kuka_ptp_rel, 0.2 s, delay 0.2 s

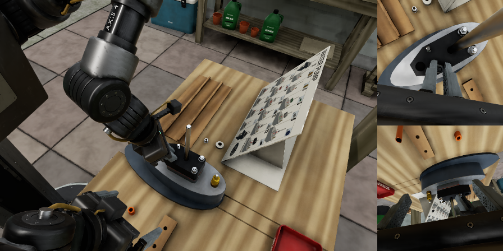R joints 96 27 -93 122 -53 -9 111, 468 -9 992, 17 56 -81, -96 29 0, 110. L joints 118 4 -127 126 -70 -7 64, 473 173 947, 34 28 -90, 63 -77 0, 12. Torso joints 715. Base. Camera 602 -128 1468, -18 61 -77, 94 34 5

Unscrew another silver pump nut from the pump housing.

L: PTP_REL {A1 -0.63, A2 -0.86, A3 0.35, A4 -3.39, A5 -1.36, A6 4.65, A7 5.65}
L: GRIP(0.0)
